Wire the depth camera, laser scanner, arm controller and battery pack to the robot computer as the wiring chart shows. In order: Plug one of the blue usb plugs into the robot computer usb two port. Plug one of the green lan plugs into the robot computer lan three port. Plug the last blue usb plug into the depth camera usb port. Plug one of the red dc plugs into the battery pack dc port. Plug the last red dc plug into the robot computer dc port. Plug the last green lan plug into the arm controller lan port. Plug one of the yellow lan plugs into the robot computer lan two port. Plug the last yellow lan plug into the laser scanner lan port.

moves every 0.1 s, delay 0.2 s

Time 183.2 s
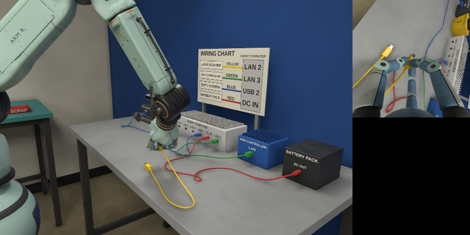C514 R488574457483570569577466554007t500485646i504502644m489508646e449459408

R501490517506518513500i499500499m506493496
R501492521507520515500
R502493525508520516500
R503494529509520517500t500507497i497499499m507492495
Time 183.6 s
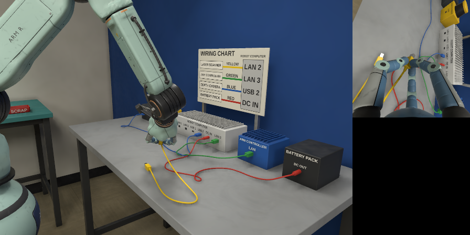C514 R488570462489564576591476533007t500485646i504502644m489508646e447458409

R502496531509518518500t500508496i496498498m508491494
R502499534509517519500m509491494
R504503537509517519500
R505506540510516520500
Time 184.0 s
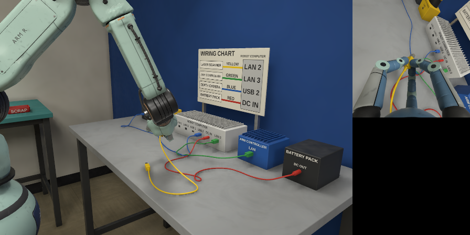C514 R490567475498552585600499503006t500485646i504503644m489508646e448460413

R505507541510515520500
R506509543510515520500
R506511543510515520500
R507512543510515520500
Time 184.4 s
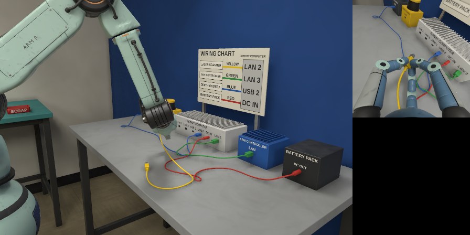C514 R492569492505541591593531481006t500485646i504502644m490508646e451466422

R507512540510515520500
R507513539511515521500
R508514537511515520500
R509515534511515519500
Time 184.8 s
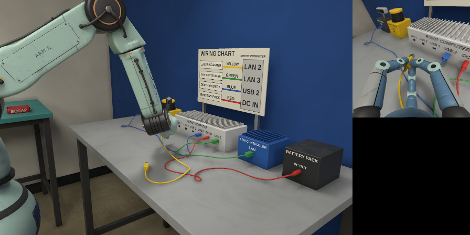C514 R495574511515530594573561469006t500485646i504502644m490508646e454476433

R508514528510514517500i494497497m509493495
R507512521509512514500
R506509514507509511500
R505506509505506507500
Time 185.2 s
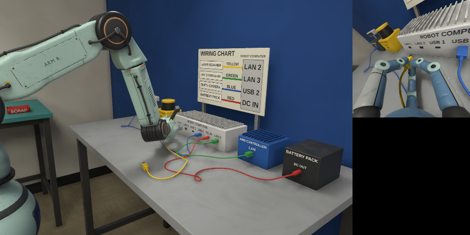C514 R499580526527522594545583468006t500485646i504502644m490508646e454487444

R503504506503504504500t500506498i496498498m507493496
R502503503501503503500t500505498i498498499m505494497
Rm506494497
Ri497498498
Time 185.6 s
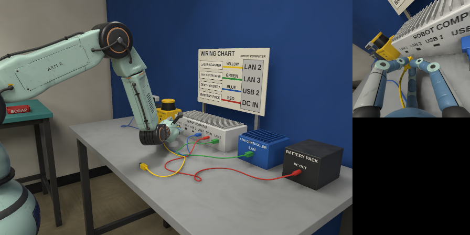C514 R501582530534518592531591471006t500485646i503502644m490509646e454492449

R500500501
R500500501
hold
hold
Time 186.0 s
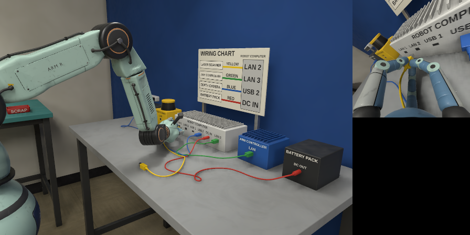C514 R502583531535518592529591471006t500485646i504502644m490509646e453492449

R502501501501501499500
R505503502501502499500
R506504503500503499500
R507503504500504499500
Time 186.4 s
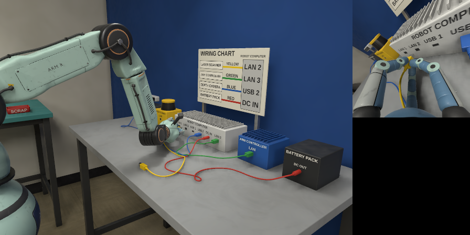C514 R502583531536517592529591471006t500485646i504502644m490509646e453493449

R506502504500505499500
R505502503500504499500
R505501503500502499500
R504500502
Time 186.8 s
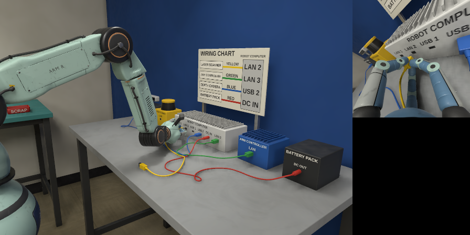C514 R505584532542517589529591469006t500485646i504502644m490509646e453495451

R503499502
R503500502
R502502502
R502502502
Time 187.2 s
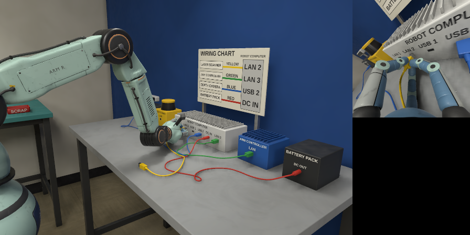C514 R507585533543517589529591469006t500485646i504502644m490509646e453496451

R502502502
R502502502
Rt500507497i496498498m507493496
Rt500508497i495497497m508493495
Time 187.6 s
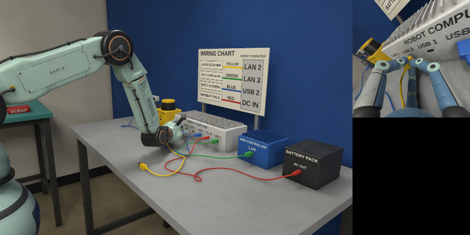C514 R508585534542516589529591469006t500485646i503502644m490509646e453497452

Rt500508496m509492494
Ri494497496
Rt500510495i493496495m511491493
R502501502t500513494i489494493m514489491
R503501502m515489490
R503501502
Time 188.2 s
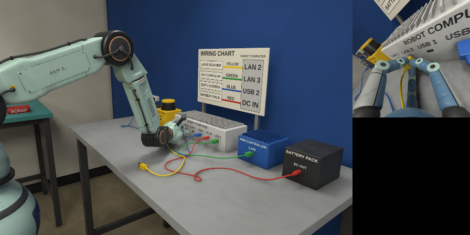C514 R508585534543516589529591469005t500485646i503502644m490508646e453497452

R502501502i489494492
hold
R502501502
hold
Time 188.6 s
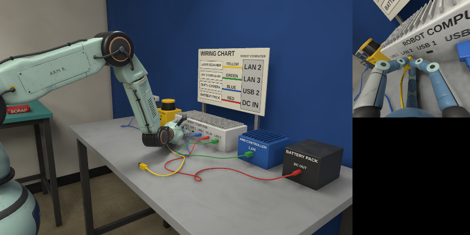C514 R509585535543516589529591469004t500486646i503502644m490509646e454498452

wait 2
R500500501t500511495i492495494m513490492
Rt500504498i501500499m505494496
R499501502499502500500t500497500i511506502m496499499
R497501503499503501500t500495500i514508503m493501500
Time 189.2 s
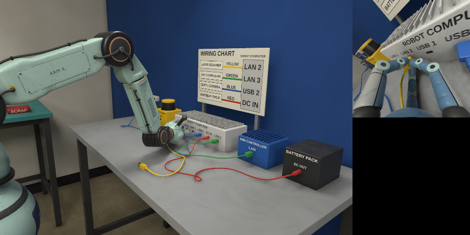C514 R509585535543516589529591469004t500486646i502502644m490509646e454497452

R496500504499504501500t500495501i513507503m493501501
R495500503499505501500i507504502m494501501
R496500502499504501500i502501501m495501501
R497500501499503501500t500501500
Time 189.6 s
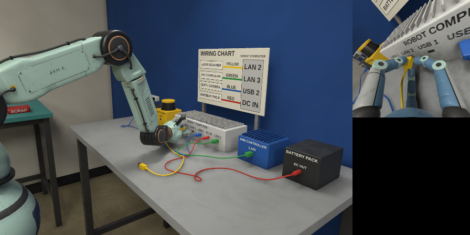C514 R508585536546518587527590467020t500481646i515509646m485509646e452496453

Rt500501500
hold
R500500500
Rm500501501
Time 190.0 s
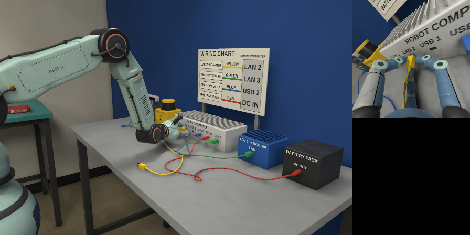C514 R507585536549520585524590465024t500481647i517510647m481509647e450495455

Rm500501500
Rm501501500
Rt500505500i495497500m506498500
R500500499m505498500
Rt500506500i495497500m505497500
R500500499t500501499i495497499m501499499
Ri495497500m501499499
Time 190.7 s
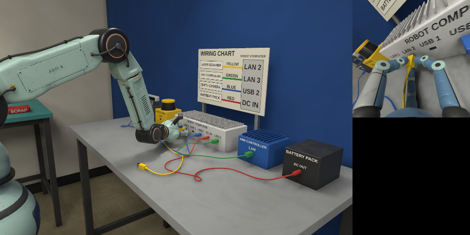C514 R507585536550520585524590465016t500485647i513507647m485509648e450495455

Rt500507497i493496496m509495496
Rt500515494i484491490m519489490
Rt500517492i482490487m521487487
hold
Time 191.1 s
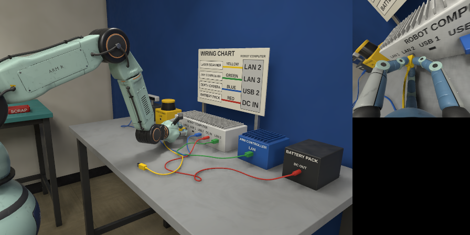C514 R507585536550519585524590465012t500486646i509505647m487509647e450495454

hold
Rt500518490i481489486m521485485
Rt500520489i479488484m523484483
Rt500522488i477487482m525483481
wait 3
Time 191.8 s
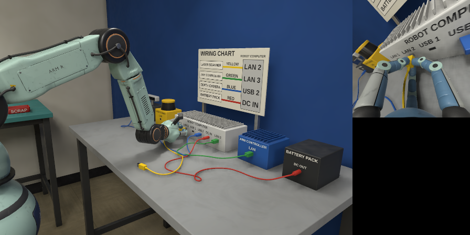C514 R507585536550519585524590465008t500487646i508505646m490510646e450495454

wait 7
Rt500519489i479488484m521484484
R500501499t500508495i491494493m510490492
Rt500496499i505503499m496498499
Rt500492500i510506501m491501500
Rt500492500i511507502m490501501
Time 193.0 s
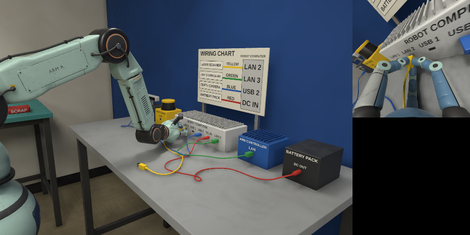C514 R507585535550519585524590465009t500486646i508504645m491510646e450495454

Rm491501501
Rt500498500i503502501m493502501
hold
R500501498t500501500i499500500
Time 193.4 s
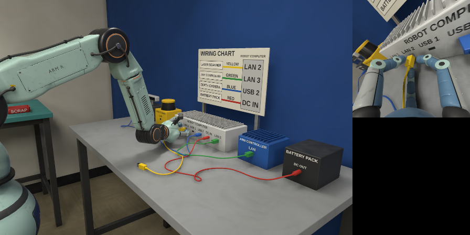C514 R507585535550520585524590465028t500478646i519511646m481509646e450495454

R500501494500501500500
R500500489m499503501
R501499483500501499500m500504501
R500494478
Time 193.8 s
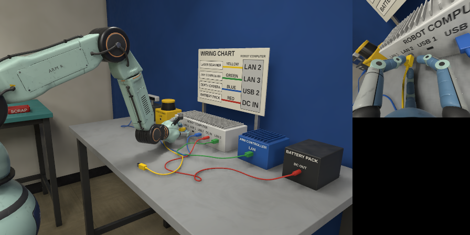C514 R507585534550520584523591465029t500479646i519511647m479509647e450494454

R497488475m502502500
R492480475m502499499
R485472477m502498499
R483470480
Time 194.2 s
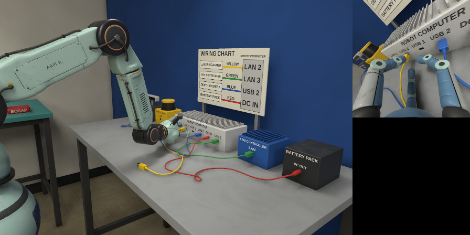C514 R506582524551520584524590464029t500479646i518511647m480513647e451490450

R486474485m501499500
R491482492
R496492497
hold
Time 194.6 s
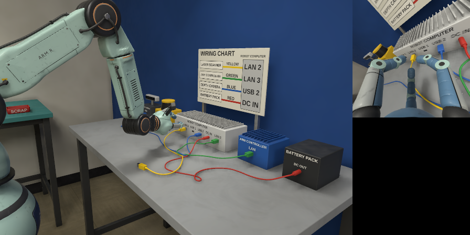C514 R500570516551520584524590464027t500479646i518511647m481511647e447477444

hold
R500499501498497502500t500498500i501500500m499501500
R500498501495494504500
R501497501492492504500
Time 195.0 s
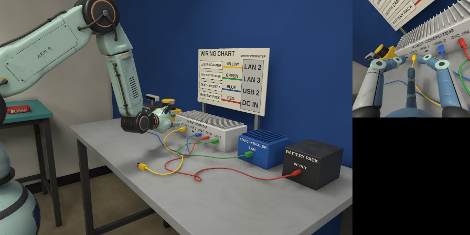C514 R499569515550520584524590464027t500479646i518511647m481511647e446475443

R501497501490490504500
R501497502488489503500
R500498503486489501500
R500498503485490499500
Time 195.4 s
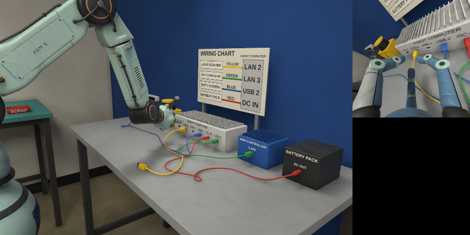C514 R499568516538533586524587456030t500477646i519511647m480512647e445470438

R499499503485492498500
R499500504485493497500
R499500505486493496500
R499501504486493495500
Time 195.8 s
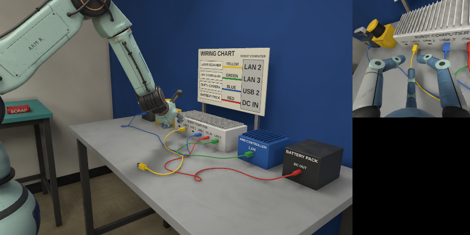C514 R498568517527552581533575442030t500477646i519511647m480512647e442466435

R498501504485494493500
R498501505485495492500
R499501506486496492500
R499502506486496491500
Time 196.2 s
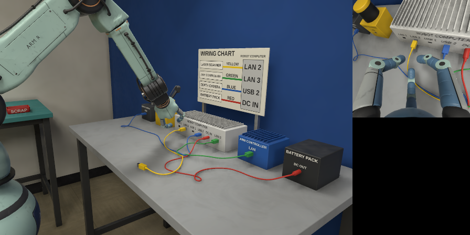C514 R498569519525566571545557431030t500477646i519511647m480512647e439463436

R498502505487496490500
R498503504488497489500
R498503505489497488500
R498503505490497489500
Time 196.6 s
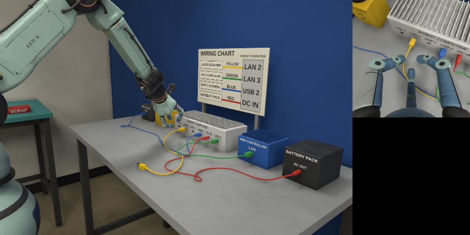C514 R497570521531575558556535425030t500477646i519511647m480512647e436462439

R498504504490498490500
R498504503491498489500
R499503505492497487500
R500503505493497485500
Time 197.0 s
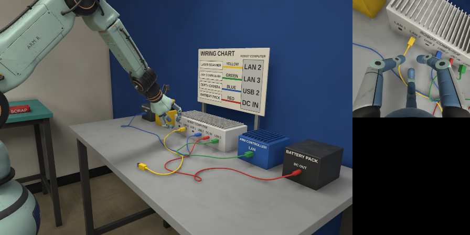C514 R497572522542577548563513424030t500477646i519511647m480512647e433463442

R499504505493497485500
R499505504493496484500
R499505504494496484500
R499505505496495485500
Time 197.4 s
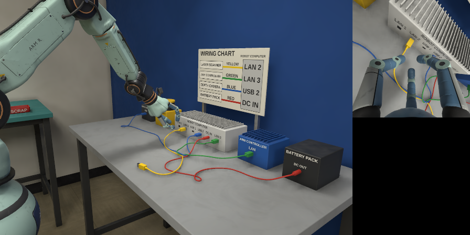C514 R497573524556571542568490427030t500477646i519511647m480512647e430465447

R500506504497495484500
R500505503498495484500
R500505503499494484500
R501505503501493486500
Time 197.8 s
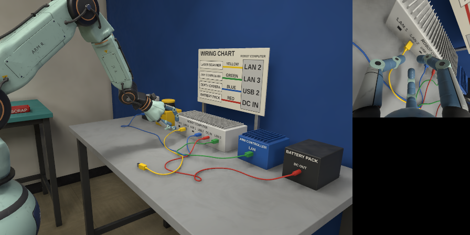C514 R497575526569559543568469433030t500477646i519511647m480512647e429469452

R501505502502493488500
R501503501502495491500
R501502501502496493500
R501501501502497496500
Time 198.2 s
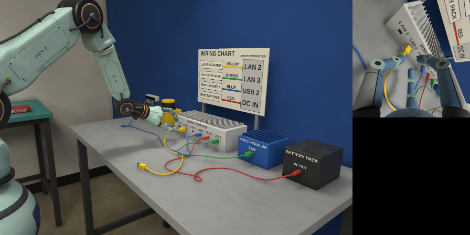C514 R498577528574544551567457440030t500477646i519511647m480512647e430474456

R500501500501499498500
hold
hold
hold
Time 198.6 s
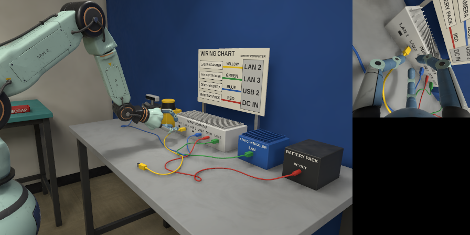C514 R498577528575539554566454441030t500477646i519511647m480512647e432476457

R503501503
R506503507
R509505511
R511508513
R511510513
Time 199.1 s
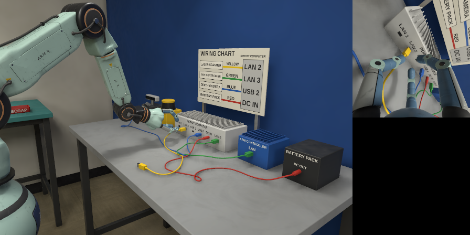C514 R499577529575539554566454441030t500477646i519511647m480512647e432478458

R510510512
R508509509
R506509506499499500500
R504507504
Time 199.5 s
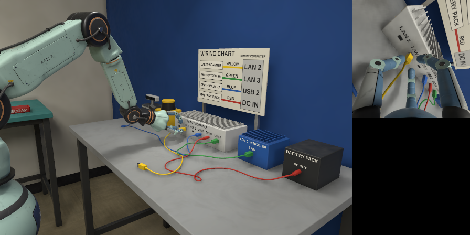C514 R504581535575539554566454441030t500477646i519511647m480512647e434484460

R502506502500500500500
hold
hold
hold
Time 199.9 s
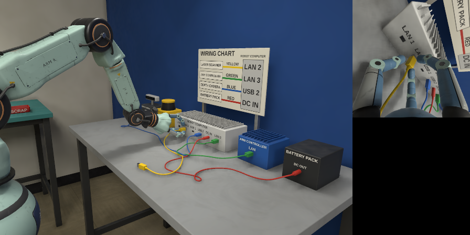C514 R506585537575539554567454441030t500477646i519511647m480512647e436487462

Rt500504500i496497500m504497500
hold
Rt500504500i496497500m504497500
Rt500504500i495498500m505497500
Rt500504500i495498500m505497500
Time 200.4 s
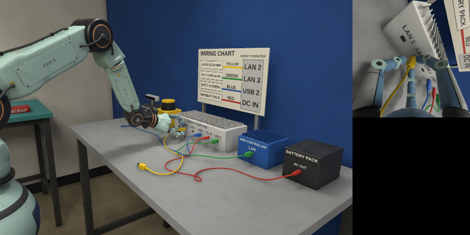C514 R506585537575539554567454441024t500480646i517509647m483510647e436487462

Rt500504501i495498500m501500500
Rt500499500i495497500
R501500500t500504498i494496497m508495496
Rt500512493i486491490m518489489
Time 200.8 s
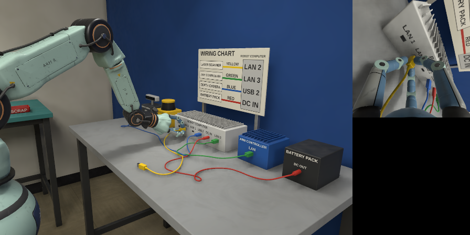C514 R506585537575539554567454441016t500483647i512507647m486509648e436487462

Rt500516492i483490488m521487487
Rm519488488
R501500501i485492490
R503499503
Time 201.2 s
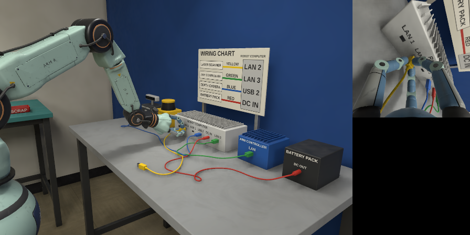C514 R506585537575539554566454441012t500484646i509505646m488508646e436487462

R506498505t500515492i484491489m519486487
R508499507t500517490i482490487m521485485
R506500505t500519489i484490488m522482483
R506501504t500520489m523481482
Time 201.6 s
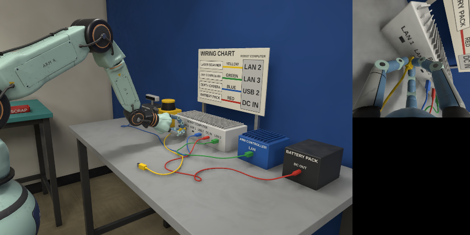C514 R507584538575539554567454441009t500485646i506504644m489509646e436488462

R506502505i485491490m523480482
R506502505i486491490
R506502504m522479482
hold
